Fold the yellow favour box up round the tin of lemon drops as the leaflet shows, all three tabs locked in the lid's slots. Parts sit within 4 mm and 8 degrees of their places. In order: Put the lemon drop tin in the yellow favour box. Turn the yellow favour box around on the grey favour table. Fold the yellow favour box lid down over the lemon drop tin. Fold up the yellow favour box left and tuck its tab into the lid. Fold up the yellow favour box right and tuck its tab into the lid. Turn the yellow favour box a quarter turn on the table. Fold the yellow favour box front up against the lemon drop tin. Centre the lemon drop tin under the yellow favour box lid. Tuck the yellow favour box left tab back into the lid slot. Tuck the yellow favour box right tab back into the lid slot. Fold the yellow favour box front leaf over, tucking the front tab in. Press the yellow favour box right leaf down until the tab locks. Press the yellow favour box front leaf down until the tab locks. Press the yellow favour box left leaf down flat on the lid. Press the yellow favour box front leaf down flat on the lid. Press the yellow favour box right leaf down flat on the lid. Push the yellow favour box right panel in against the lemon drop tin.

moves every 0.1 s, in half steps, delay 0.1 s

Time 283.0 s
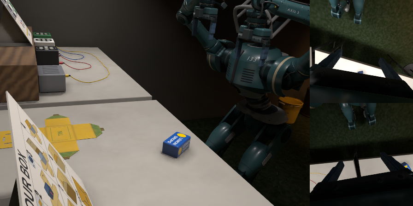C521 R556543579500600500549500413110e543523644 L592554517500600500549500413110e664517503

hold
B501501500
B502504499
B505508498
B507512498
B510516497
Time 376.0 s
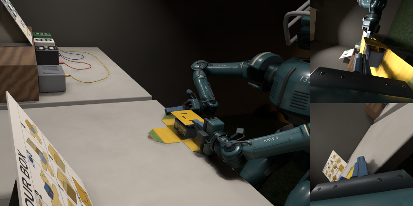C521 R520613524408500460471568567000e567589617 L543603480461500592501600500000e629568414

hold
R501502499503500503500
R501502499506500502500
R501504499510500504500
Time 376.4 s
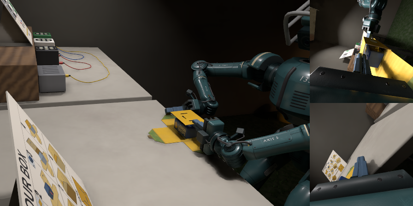C521 R520613524408500460470567568000e567589617 L543603480461500592501600500000e629568414

R501502496516500506500
R502504494522500509500e494490489
R502504494525500511500
R502504494528500514500
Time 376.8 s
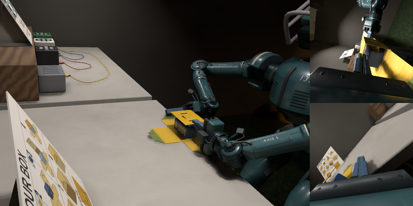C521 R521613523408500460467555577000e566588615 L543603480461500592501600500000e629567415

R502504494529500512500
R501502496529500512500
R501504496529500512500
R501504496529500512500
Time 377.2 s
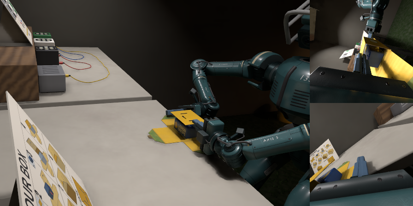C521 R521614522408500460463534586000e565587613 L543603480461500592501600500000e629567415

R501502496529500512500
R501502496529500512500e491486489
R501502496528500511500
R501502496525500508500
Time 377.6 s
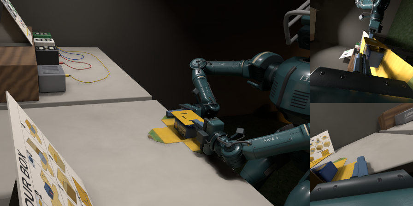C521 R522615521408500460461514591000e564586612 L543603480461500592501600500000e629567415

R500502497520500507500
R500502497513500506500
R500502500507500504500
hold
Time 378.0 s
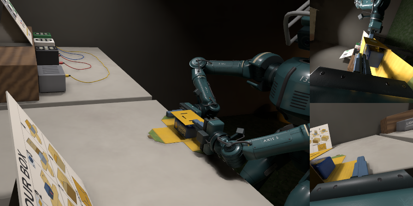C521 R522615521408500460460501592000e563584610 L543603480461500592501600500000e629568414

hold
hold
R499498501
R497496503497500497500
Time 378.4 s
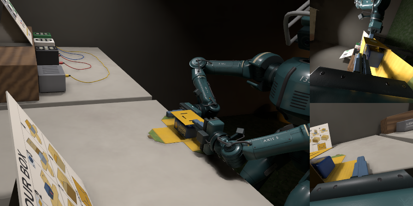C521 R522615521408500460460500592000e563584610 L543603480461500592501600500000e629568414

R496490507493500496500
R496484510488500495500
R496478510484500494500
R495474506480500493500
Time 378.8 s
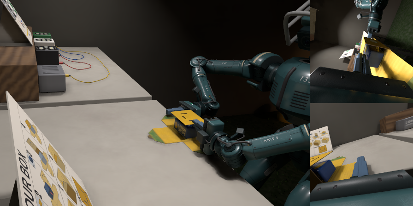C521 R521613522408500460460507592000e564583612 L543603480461500592501600500000e629568414

R497472503478500491500
R500472500481500491500
R501472499481500491500
R501470496478500491500
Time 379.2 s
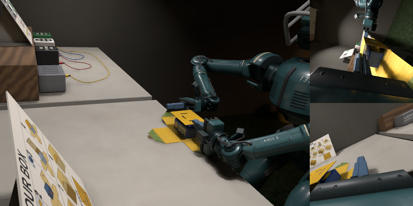C521 R521606523408500460461524589000e565582616 L543603480461500592501600500000e629568414

R501474496475500489500
R501480496472500489500
R496494507477500490500e505498507
R493504517483500493500
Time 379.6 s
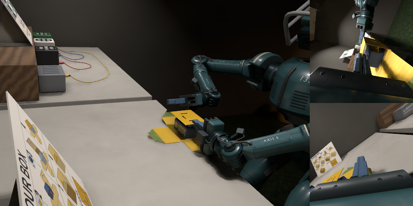C521 R521602522408500460464541584000e566582616 L543603480461500592501600500000e629568414

R490508520488500495500
R490510518491500495500
R492508515494500498500
R496504510
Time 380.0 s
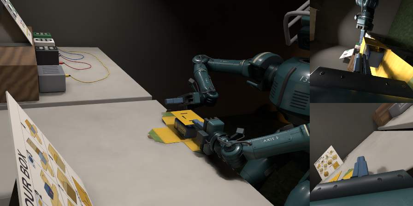C521 R519603526408500460465549580000e568582620 L543603480461500592501600500000e629568414

hold
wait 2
R499502499501500501500
R499504499506500502500
R497504500514500505500
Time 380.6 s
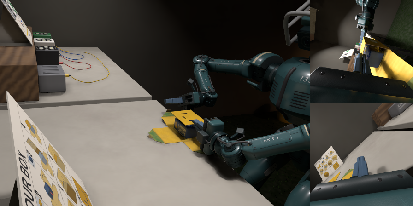C521 R519604527408499460465549580000e568582621 L543603480461500592501600500000e629568414

R499504501520500507500
R499506501525500511500
R499508499531500514500
R497508497535500515500
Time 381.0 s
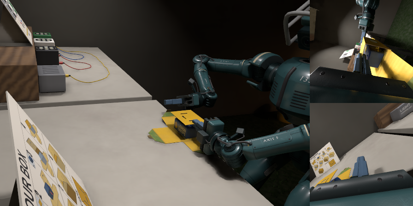C521 R519605527408500460463537585000e568582620 L543603480461500592501600500000e629568414

R497508500535500515500
R497508503535500515500e497490495
R497508503535500515500
R497508503535500515500
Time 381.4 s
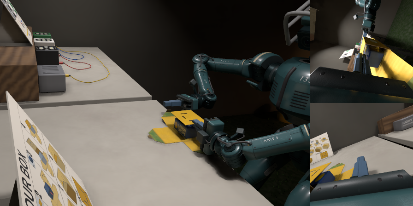C521 R518607527408500460460506592000e567580619 L543603480461500592501600500000e629567414

R497510500535500515500
R497510500535500515500
R497510500535500515500e494490489
R499512501535500515500
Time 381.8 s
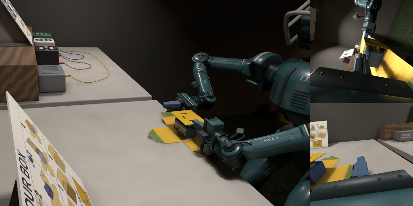C521 R518608527408500460461482590000e567579618 L543603480461500592501600500000e629567414

R497510500535500515500
R499512501535500515500
R500510500533500514500
R500510500529500512500
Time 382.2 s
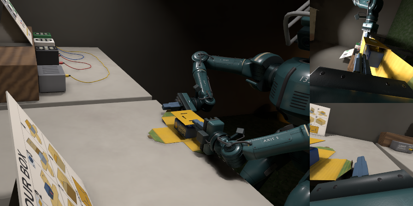C521 R517611528408500460465453581000e566577617 L543603480461500592501600500000e629568414

R497506500523500510500
R497504500516500506500
R497502500510500504500
hold
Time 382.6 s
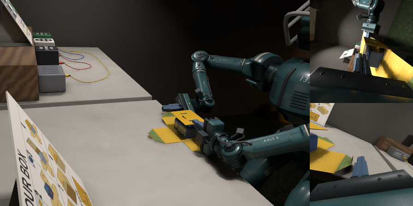C521 R517612528408500460468440573000e565577616 L543603480461500592501600500000e629568414

R499500499
hold
hold
R500500500496500499500
R500498500493500496500
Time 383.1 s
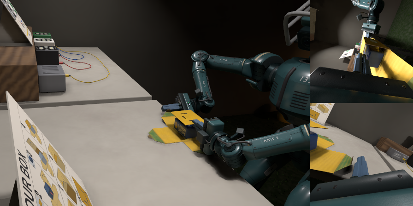C521 R517612528408500460468438572000e565576616 L543603480461500592501600500000e629568414

R501496501487500494500
R501492501481500491500e503498505
R503490500474500490500
R503488500468500488500
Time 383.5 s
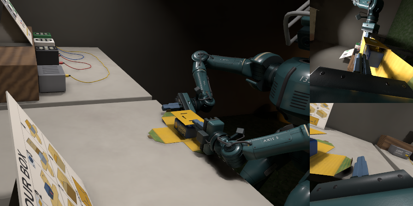C521 R517611528408500460465451580000e566577617 L543603480461500592501600500000e629567414

R503490500465500485500
R503492500465500485500
R503492497465500485500
R503494497465500485500
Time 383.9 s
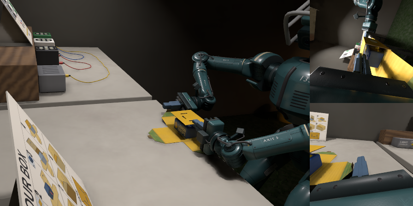C521 R518609528408500460462473588000e566578618 L543603480461500592501600500000e629568414

R503494497465500485500e501504501
R503496497465500485500
R502496494465500485500
R504498493465500485500
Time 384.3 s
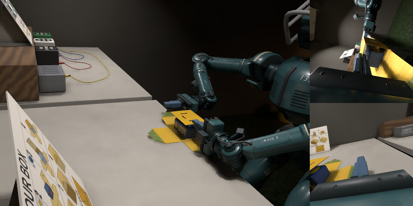C521 R518608527408500460460500592000e567580619 L543603480461500592501600500000e629567415

R506500490464500484500
R508500488465500485500
R508500485468500485500
R508500485471500488500
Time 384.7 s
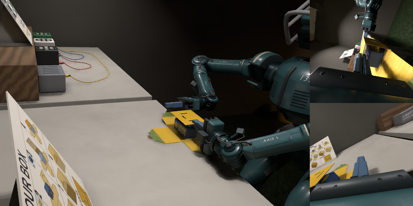C521 R520607525408500460462528588000e567583618 L543603480461500592501600500000e629567415

R505508488478500491500e494506489
R502512494486500495500
R501516499488500495500
R501516501490500494500
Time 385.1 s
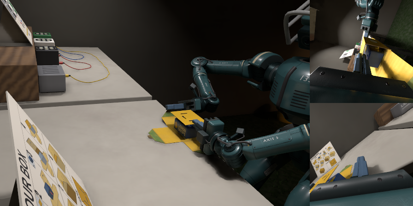C521 R521609523408500460464544582000e566585616 L543603480461500592501600500000e629567414

R500516500
R497512500
R499512499
R499512499503500503500
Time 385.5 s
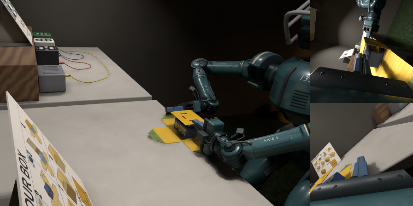C521 R520612523408500460465546581000e566587615 L543603480461500592501600500000e629567414

R498512496513500506500
R500510494522500509500
R502508494529500512500
R502508494533500514500
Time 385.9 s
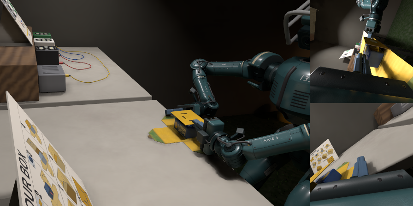C521 R520614522408500460463536586000e565587614 L543603480461500592501600500000e629567414

R504508493535500515500
R504508493533500514500
R502506494528500511500e492490488
R503506497522500509500
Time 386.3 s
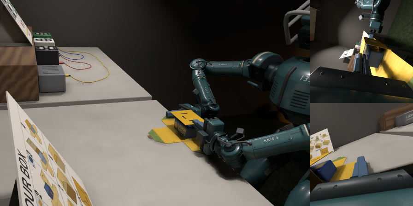C521 R521615521408500460460508591000e564586611 L543603480461500592501600500000e629567414

R503504497515500508500
R501502499509500505500
hold
hold
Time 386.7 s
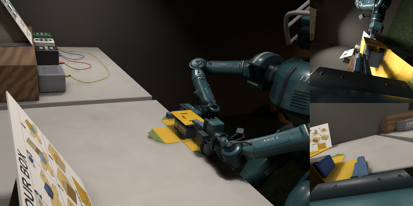C521 R522616520408500460460500592000e563585610 L543603480461500592501600500000e629567414

hold
R499498501
R499496501
R497492503
R498488506
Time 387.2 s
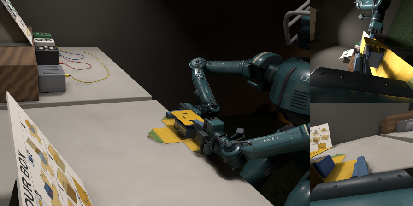C521 R522615520408500460460500592000e563585610 L543603480461500592501600500000e629567414

R498482506503500500500
R498476506506500502500
R498474506510500504500
R498476506512500505500
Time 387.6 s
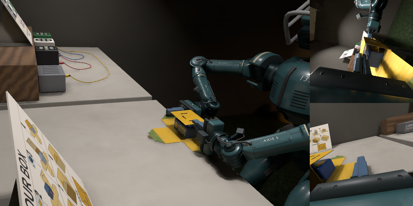C521 R521611522408500460460497592000e564582613 L543603480461500592501600500000e629567414

R499478504516500506500
R498482506522500509500
R491490513525500511500e503478508
R486498519529500512500
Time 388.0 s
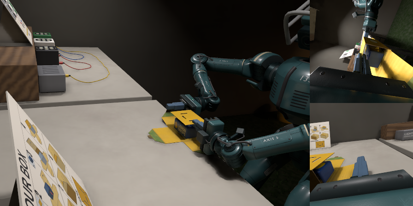C521 R521607523408500460461485591000e564579614 L543603480461500592501600500000e629567414

R484504521531500514500
R487508518529500512500
R488508513531500514500
R492510509531500514500
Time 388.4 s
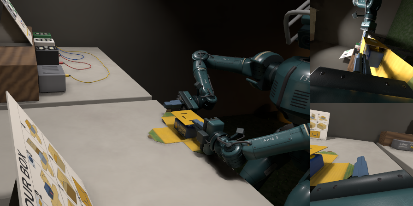C521 R518608527408500460463463585000e566576617 L543603480461500592501600500000e629567415

R493516505531500514500
R494520500529500512500
R494518500526500510500
R497516500520500507500
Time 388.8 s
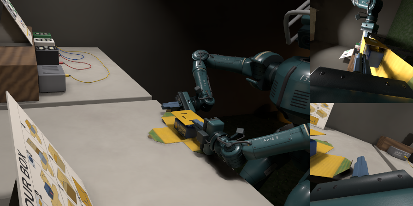C521 R517611528408500460468442575000e565576616 L543603480461500592501600500000e629567415

R497512500512500505500e500510500
R499508499506500502500
hold
hold
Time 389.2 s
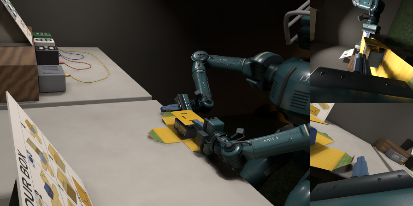C521 R516613528408500460470433568000e565577616 L543603480461500592501600500000e629567414

R500500500500500500500
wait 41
R499500499499500499500
R499498499494500498500
R499498499487500494500
R499498501481500491500
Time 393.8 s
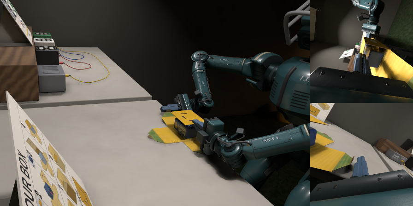C521 R516613528408500460470435569000e565577616 L543603480461500592501600500000e629567414

R499496501472500489500
R497492500468500488500
R496492499465500485500
R496494499465500485500
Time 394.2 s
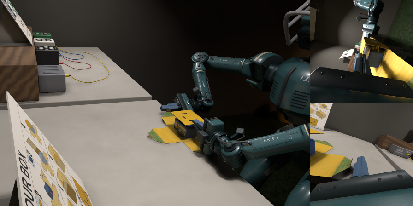C521 R515612528408500460465451580000e566578617 L543603480461500592501600500000e629567414

R499494499465500485500
R499496499465500485500
R499494499464500484500
R496496499464500484500
